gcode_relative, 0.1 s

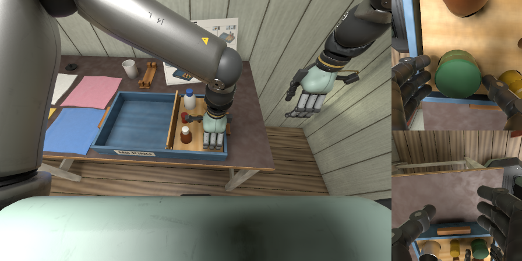R 443 -332 1011, 0 0 -100, -100 6 0, 56, tips 0 -38 145, 23 35 147, 0 36 147, -23 36 146. L 391 -63 894, 0 0 -100, 100 -6 0, 70, tips 0 45 145, 23 -43 147, 0 -43 146, -23 -42 147. Base. Head 0 58. Camera 124 -2 1367, 53 0 -85, 0 -100 0

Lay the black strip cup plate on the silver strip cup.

T2 G91 G1 X0.6 Y0.0 Z19.1 A0.0 B0.0 C0.0 S69.3
